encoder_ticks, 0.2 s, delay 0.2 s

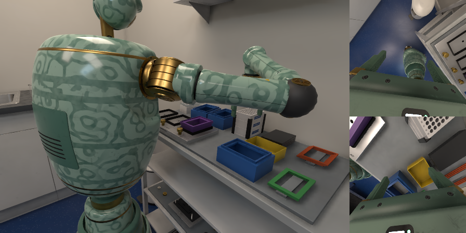R joints 68 77 -46 116 139 -133 43, 405 -396 166, 1 1 -100, 68 -73 0, 105. L joints 134 75 -109 123 147 -121 106, 380 345 219, 0 0 -100, 29 -96 0, 110. Torso joints 306. Base. Camera -361 -533 400, 80 50 -33, 53 -85 1
2823,2918,1526,3365,3634,534,2534,105,3573,2899,804,3446,3720,673,3250,110,306,0,0,2048

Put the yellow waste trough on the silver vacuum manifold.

2658,3035,1596,3288,3516,713,1998,102,3573,2899,804,3445,3719,673,3250,110,306,0,0,2048
